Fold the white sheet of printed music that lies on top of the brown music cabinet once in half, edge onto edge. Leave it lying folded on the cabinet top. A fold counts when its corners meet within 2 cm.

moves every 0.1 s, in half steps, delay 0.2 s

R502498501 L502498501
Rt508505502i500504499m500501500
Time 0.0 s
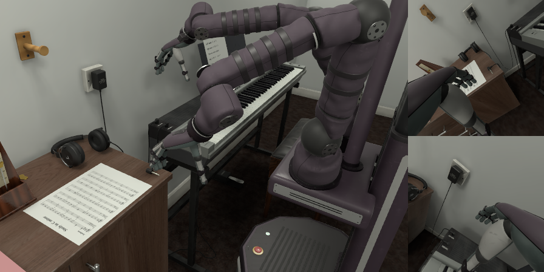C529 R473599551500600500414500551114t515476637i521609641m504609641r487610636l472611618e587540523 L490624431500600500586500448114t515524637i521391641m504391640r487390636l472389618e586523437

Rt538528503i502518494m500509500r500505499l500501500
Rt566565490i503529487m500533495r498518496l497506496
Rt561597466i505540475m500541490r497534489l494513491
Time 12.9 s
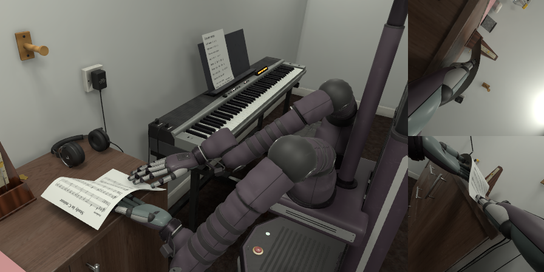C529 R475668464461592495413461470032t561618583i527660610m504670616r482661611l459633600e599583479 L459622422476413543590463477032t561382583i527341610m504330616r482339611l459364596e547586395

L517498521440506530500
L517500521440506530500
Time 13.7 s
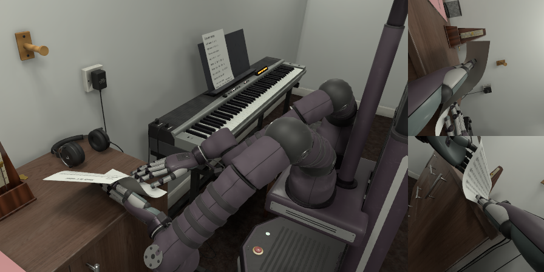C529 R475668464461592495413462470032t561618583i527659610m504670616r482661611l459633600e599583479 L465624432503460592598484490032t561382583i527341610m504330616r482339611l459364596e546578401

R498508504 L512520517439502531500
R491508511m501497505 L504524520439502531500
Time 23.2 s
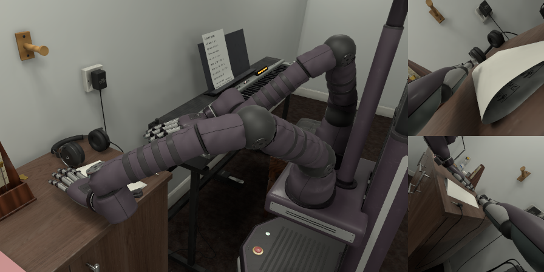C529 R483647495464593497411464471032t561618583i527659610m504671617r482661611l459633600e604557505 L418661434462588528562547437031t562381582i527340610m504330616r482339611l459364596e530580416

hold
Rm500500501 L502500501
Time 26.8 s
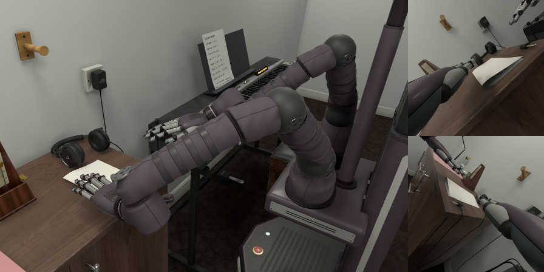C529 R484647495464593497411465471032t561618583i527659610m504671616r482661611l459633600e604557505 L444652417469590530564543437031t561381583i527341610m504330616r482339611l459364596e544568414

L612482424
L609482427
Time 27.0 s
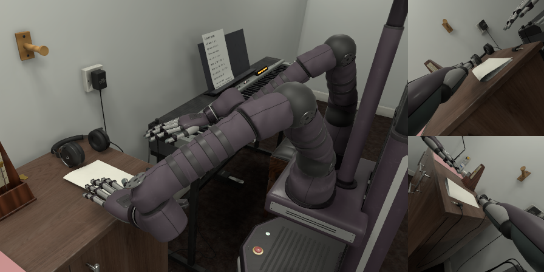C529 R484647495464593497411465471032t561618583i527659610m504671616r482661611l459633600e604557505 L454651410469591529565542437031t561381583i527341610m504330616r482339611l459364596e549564414

L581488445499500497500
L547492471
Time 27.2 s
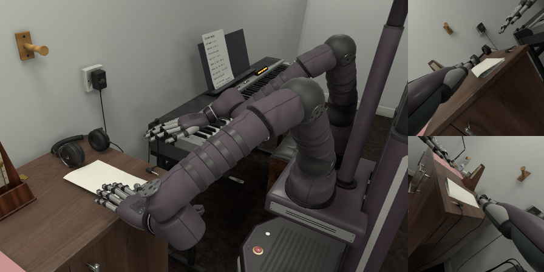C529 R484647495464593497411465471032t561618583i527659610m504671616r482661611l459633600e604557505 L463650404470591528564541436031t561381583i527341610m504330616r482339611l459364596e552562414

hold
hold
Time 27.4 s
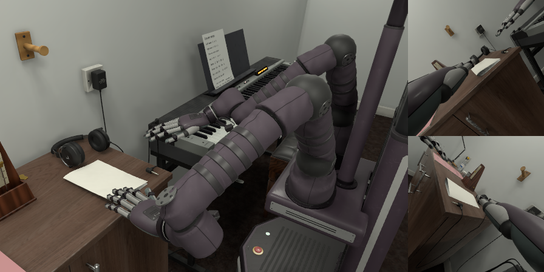C529 R484647495464593497411465471032t561618583i527659610m504671616r482661611l459633600e604557505 L470649399470591528565541436031t561381583i527341610m504330616r482339611l459364596e555560415

hold
hold
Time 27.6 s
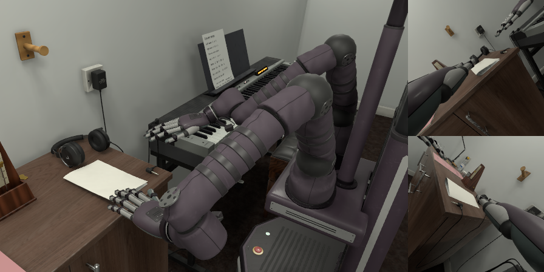C529 R484647495464593497411464471032t561618583i527659610m504671616r482661611l459633600e604557505 L471649399471591528565541436031t561381583i527341610m504330616r482339611l459364596e556560415

L475506521501500503500
L446514541500498504500
L424520560499498506500
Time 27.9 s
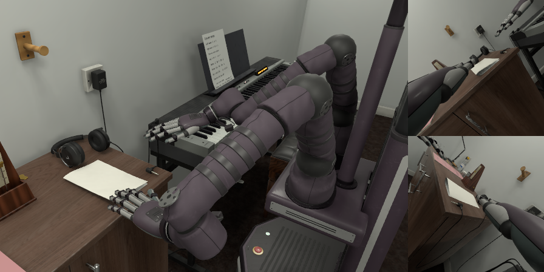C529 R484647495464593497411464471032t561618583i527659610m504671616r482661611l459633600e604557505 L471649399471591528565541436031t561381583i527341610m504330616r482339611l459364596e556560415

L418520563499496506500
L418520563498496508500
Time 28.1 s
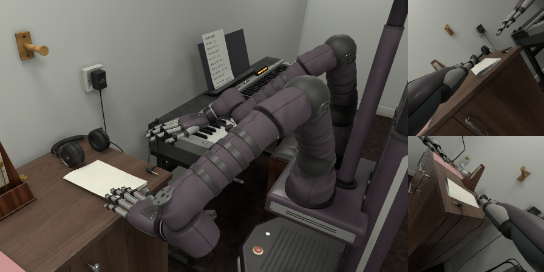C529 R484647495464593497411464471032t561618583i527659610m504671616r482661611l459633600e604557505 L465650402470591529565542436031t561381583i527341610m504330616r482339611l459364596e555561414

L418520563498496508500
L417520565498498508500
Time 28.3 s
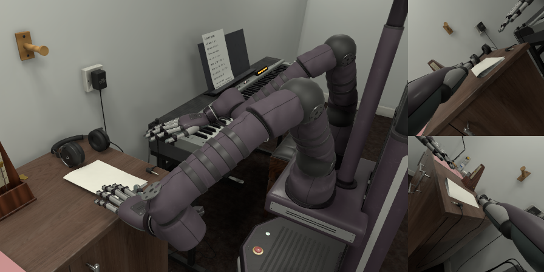C529 R484647495464593497411464471032t561618583i527659610m504671616r482661611l459633600e604557505 L458652408468590528565543437031t561381583i527341610m504330616r482339611l459364596e552562414

L417522565498498508500
L418522563498498508500
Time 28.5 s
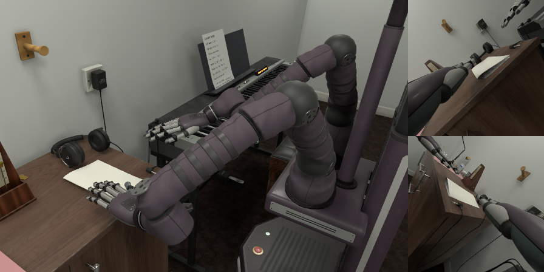C529 R484647495464593497411464471032t561618583i527659610m504671616r482661611l459633600e604557505 L451654413466590527564544437031t561381583i527341610m504330616r482339611l459364596e549564414

L419526562498498508500
L423534557498498508500
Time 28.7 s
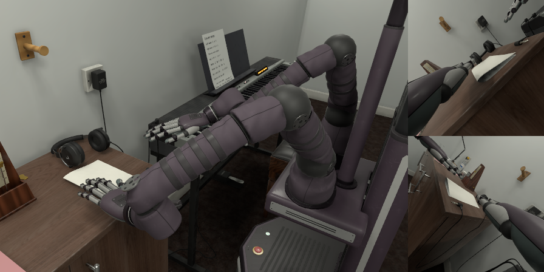C529 R484647495464593497411464471032t561618583i527659610m504671616r482661611l459633600e604557505 L444656418464589527564545437031t561381583i527341610m504330616r482339611l459364596e546566414

L433546550
L454544534
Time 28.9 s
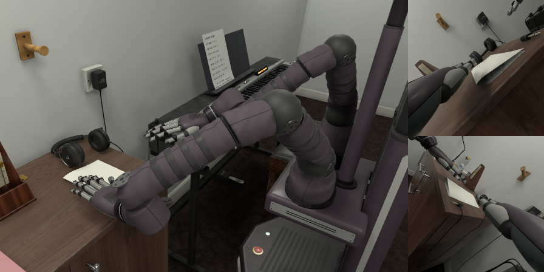C529 R484647495464593497411464471032t561618583i527659610m504671616r482661611l459633600e604557505 L437659423462589527563546437031t561381583i527341610m504330616r482339611l459364596e542569414

L476538518498498504500
L494528504
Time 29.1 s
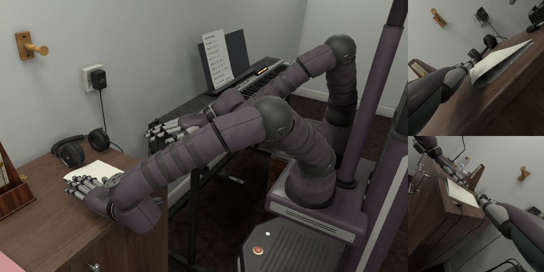C529 R484647495464593497411464471032t561618583i527659610m504671616r482661611l459633600e604557505 L431663427461588526563546437031t561381583i527341610m504330616r482339611l459364596e538573414

L500522500
L503522499
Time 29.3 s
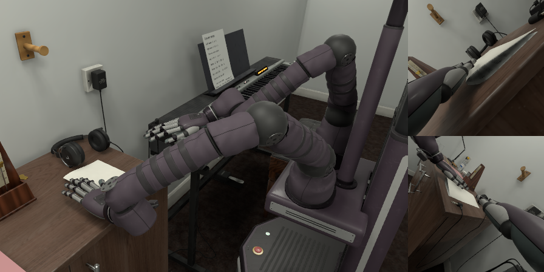C529 R484647495464593497411464471032t561618583i527659610m504671616r482661611l459633600e604557505 L429666428460588526563546437031t561381583i527341610m504330616r482339611l459364596e535576413

L501520498
L501518498
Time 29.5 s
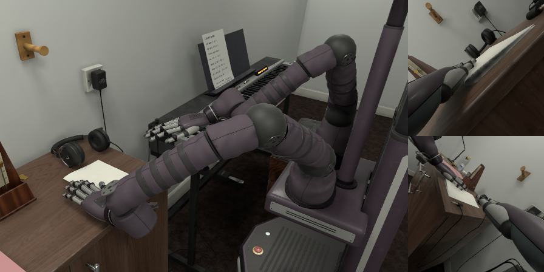C529 R484647495464593497411464471032t561618583i527659610m504671616r482661611l459633600e604557505 L429668428460588525563547438031t561381583i527341610m504330616r482339611l459364596e535577413

L501514498
L503510499500500500500
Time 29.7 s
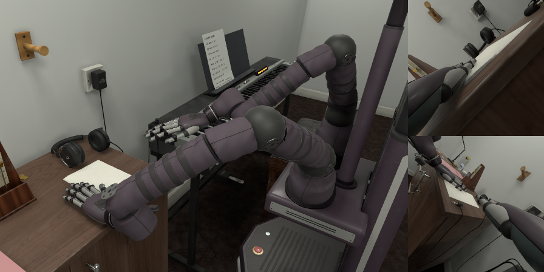C529 R484647495464593497411465471032t561618583i527659610m504671616r482661611l459633600e604557505 L429670428460588525563547438031t561381583i527341610m504330616r482339611l459364596e534578412

L503510499
hold
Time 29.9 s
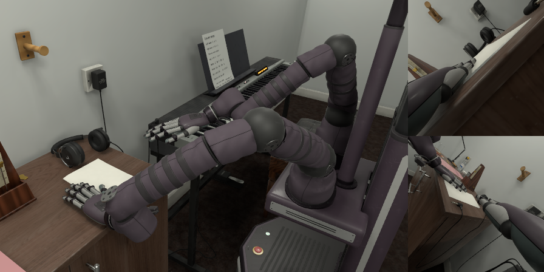C529 R484647495464593497411464471032t561618583i527659610m504671616r482661611l459633600e604557505 L428670428460588526562547438031t561381582i527340609m504330616r482339611l459364596e534579412

Lt502501501
Li500501502
Lt502502501
hold
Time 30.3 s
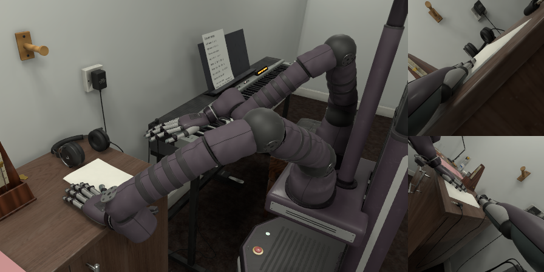C529 R484647495464593497411464471032t561618583i527659610m504671616r482661611l459633600e604557505 L428670428460588526563547438031t561381582i527340609m504330616r482339611l459364596e534579412

Lt501501501i500502502
Lt500501501
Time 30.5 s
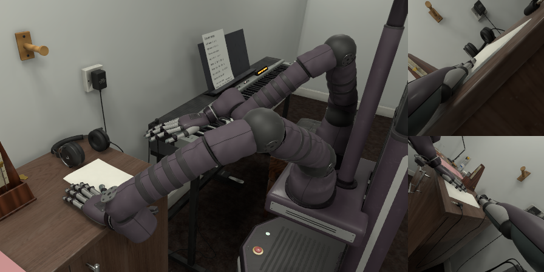C529 R484647495464593497411464471032t561618583i527659610m504671616r482661611l459633600e604557505 L428670428460588526563547438032t561381582i527340609m504330616r482339611l459364596e534579412

L504508500
L503498499t501501502
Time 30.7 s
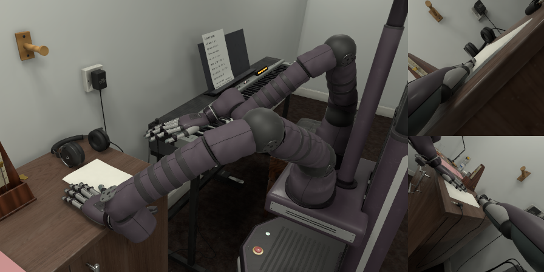C529 R484647495464593497411464471032t561618583i527659610m504671616r482661611l459633600e604557505 L428670428460588527563547438032t561381582i527340609m504330616r482339611l459364596e533579412

L504488500t500501501i500502502
L504478500t502501501
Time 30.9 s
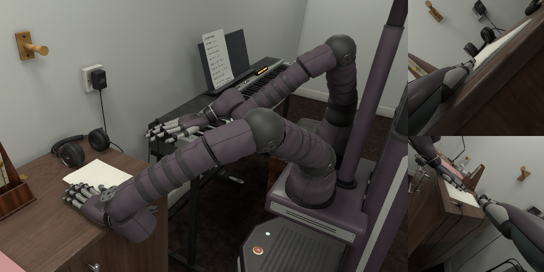C529 R484647495464593497411464471032t561618583i527659610m504671616r482661611l459633600e604557505 L428670428460588527563547438032t560381582i527340609m504330616r482339611l459364596e533579412

L508464497
L531444486503500495500t501500500
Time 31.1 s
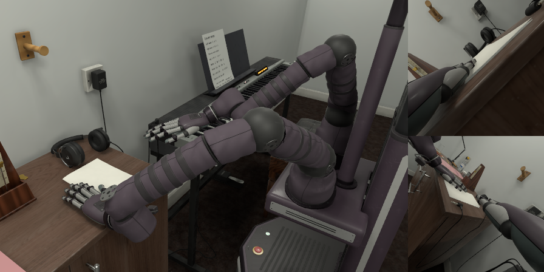C529 R484647495464593497411465471032t561618583i527659610m504671616r482661611l459633600e604557505 L428670428460588526563547438032t561382583i527341610m504330616r482339611l459364596e534579412

L559428472505500489500t499499499i500499499
L584426455506500487500
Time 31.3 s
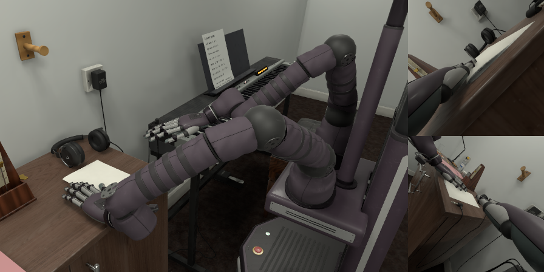C529 R484647495464593497411465471032t561618583i527659610m504671616r482661611l459633600e604557505 L429668428460588526563547438032t562382584i527342611m504330616r482339611l459364596e535577412

L598434446504500486500
L605450440
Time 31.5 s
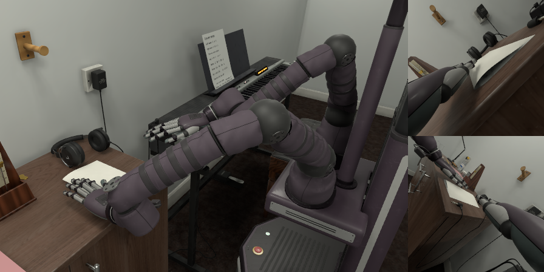C529 R484647495464593497411465471032t561618583i527659610m504671616r482661611l459633600e604557505 L431664427461588526564546438032t562382584i527342611m504330616r482339611l459364596e538573414

L608462438502500492500
L612470433
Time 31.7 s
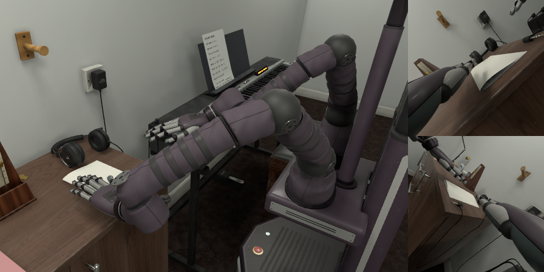C529 R484647495464593497411465471032t561618583i527659610m504671616r482661611l459633600e604557505 L438658423464589528565545439031t561382583i527341610m504330616r482339611l459364596e543568415

L613474431500500496500
L613478431497502497500
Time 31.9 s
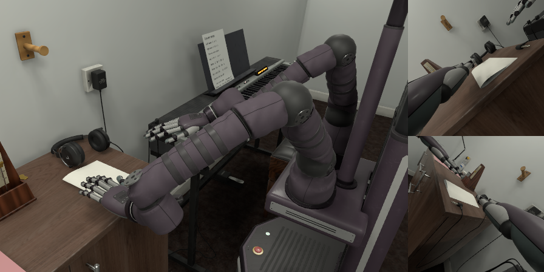C529 R484647495464593497411465471032t561618583i527659610m504671616r482661611l459633600e604557505 L449653417467590528567543439031t561382583i527341610m504330616r482339611l459364596e548563416

L607480435497502497500
L576486454
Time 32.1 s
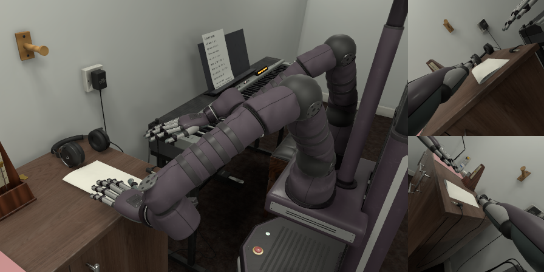C529 R484647495464593497411465471032t561618583i527659610m504671616r482661611l459633600e604557505 L456652412468590528567543440031t561382583i527341610m504330616r482339611l459364596e553560417

hold
L514496493
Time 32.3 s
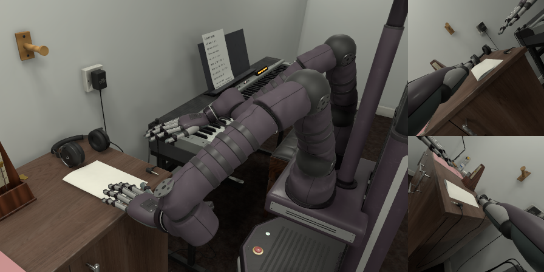C529 R484647495464593497411465471032t561618583i527659610m504671616r482661611l459633600e604557505 L468650406469591527567542439031t561382583i527341610m504330616r482339611l459364596e556558418

hold
hold
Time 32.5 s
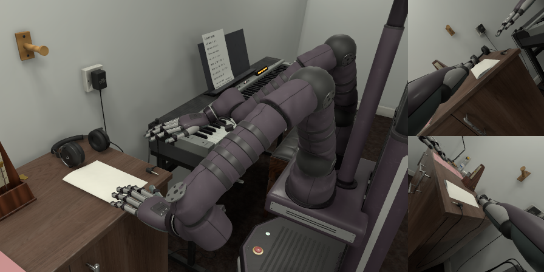C529 R484647495464593497411464471032t561618583i527659610m504671616r482661611l459633600e604557505 L472649403469591527567541439031t561382583i527341610m504330616r482339611l459364596e558557418

hold
hold
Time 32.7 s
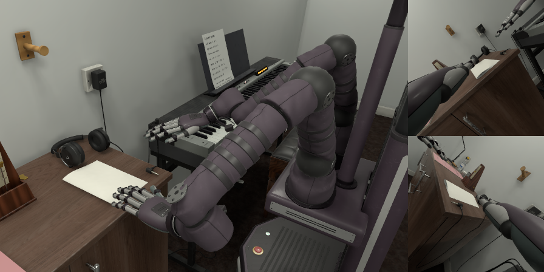C529 R484647495464593497411465471032t561618583i527659610m504671616r482661611l459633600e604557505 L473649402469591527567541438031t561382583i527341610m504330616r482339611l459364596e558557418

hold
hold
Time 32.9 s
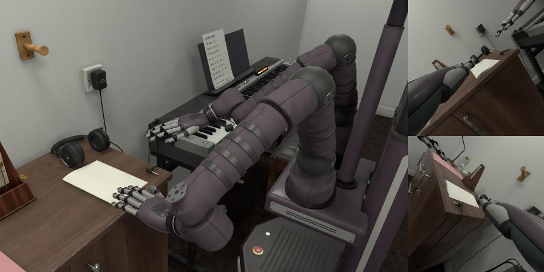C529 R484647495464593497411464471032t561618583i527659610m504671616r482661611l459633600e604557505 L473649402469591527567541438031t561382583i527341610m504330616r482339611l459364596e558557418

hold
hold
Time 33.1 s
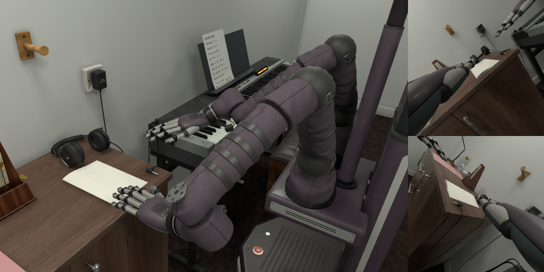C529 R484647495464593497411464471032t561618583i527659610m504671616r482661611l459633600e604557505 L473649402470591527567541438031t561382583i527341610m504330616r482339611l459364596e558557418

hold
hold
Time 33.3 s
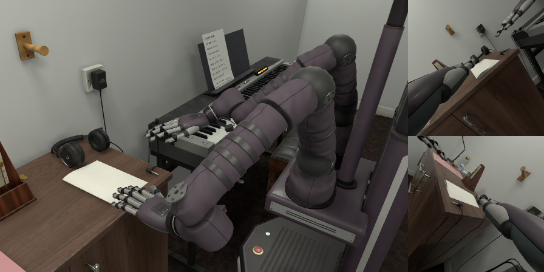C529 R484647495464593497411464471032t561618583i527659610m504671616r482661611l459633600e604557505 L473649402470591527567541438031t561382583i527341610m504330616r482339611l459364596e558557418

done
